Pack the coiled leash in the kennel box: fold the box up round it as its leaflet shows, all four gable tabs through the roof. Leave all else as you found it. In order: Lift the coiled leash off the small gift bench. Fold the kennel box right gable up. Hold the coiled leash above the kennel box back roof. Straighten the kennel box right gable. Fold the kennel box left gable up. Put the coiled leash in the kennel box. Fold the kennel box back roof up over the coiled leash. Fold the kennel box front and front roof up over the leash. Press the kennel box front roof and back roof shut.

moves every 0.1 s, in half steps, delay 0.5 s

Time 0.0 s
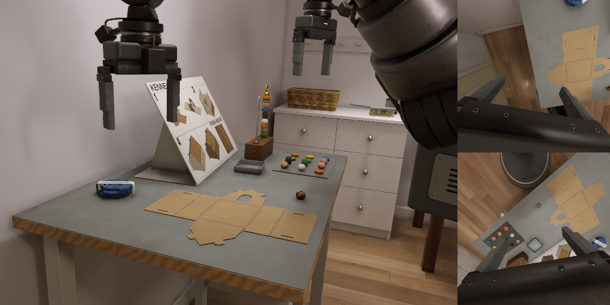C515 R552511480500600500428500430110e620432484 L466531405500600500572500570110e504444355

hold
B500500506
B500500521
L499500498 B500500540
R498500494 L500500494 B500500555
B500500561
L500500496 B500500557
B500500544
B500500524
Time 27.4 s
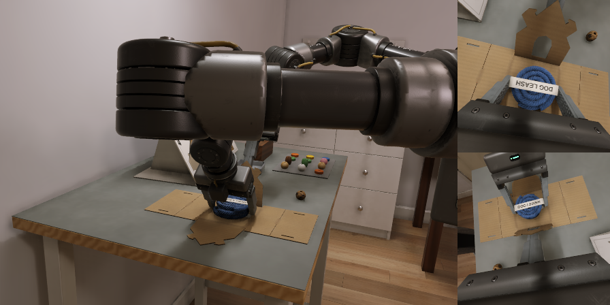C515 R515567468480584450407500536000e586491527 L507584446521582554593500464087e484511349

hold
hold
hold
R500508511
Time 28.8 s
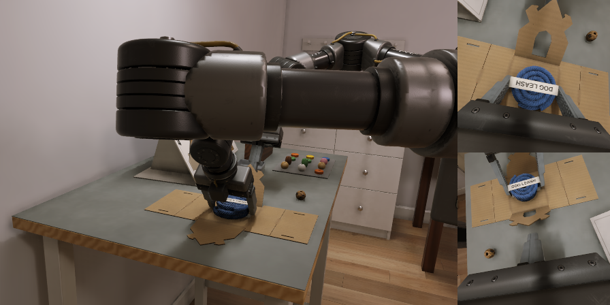C515 R519574479480584450407500536000e591495533 L507584446521582554593500464087e484511349

R499498498 L496504501
R497496497 L493492503
R495494493 L484488504
R497492493 L481488505
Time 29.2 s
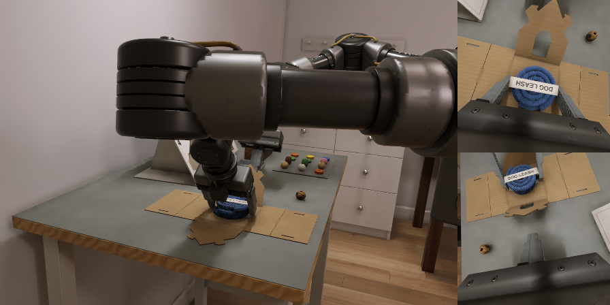C515 R520577482480584450407500536000e592496534 L507584446521582554593500464087e484511349

R499490492 L470494505
R499490492 L460498507
R497492493 L447498508
R497494493 L441498508
R497494493 L435498509
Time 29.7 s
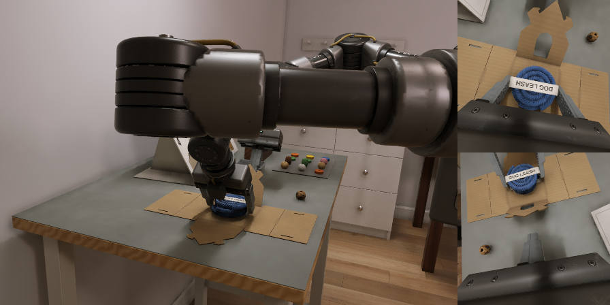C515 R519577481480584450407500536000e592496533 L505583446521582553593500464087e484510349

R499492492 L436500508
R499492492 L438500507
R499492492 L443500508e498490518
R497494493 L451500506
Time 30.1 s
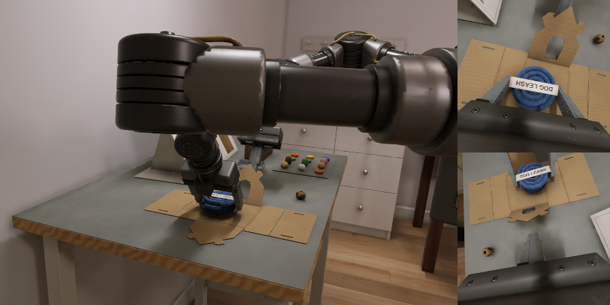C515 R519575479480584450407500536000e591494533 L498582447521582553593500463087e484510350

R497494493 L460502507
R497492493 L468512506
R497492493 L476522505
R498494494 L486518503
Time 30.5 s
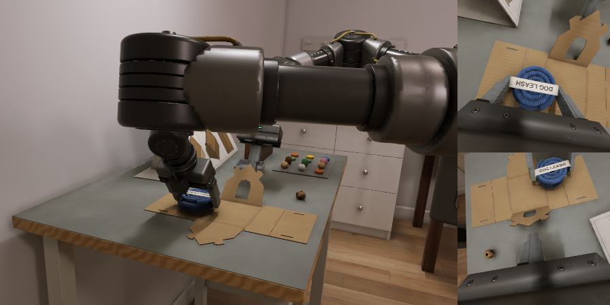C515 R519573478480584450407500536000e591493532 L484582449521582553593500463087e484509353

hold
R500500500
hold
hold
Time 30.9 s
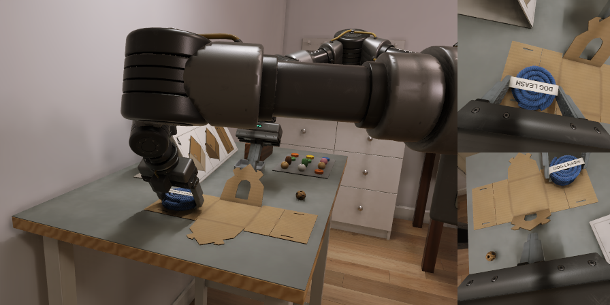C515 R518572476480584450407500536000e590493531 L477582450521582553593500464087e484508356

R494496491
R490490480
R485482467
R484478459
R481478452
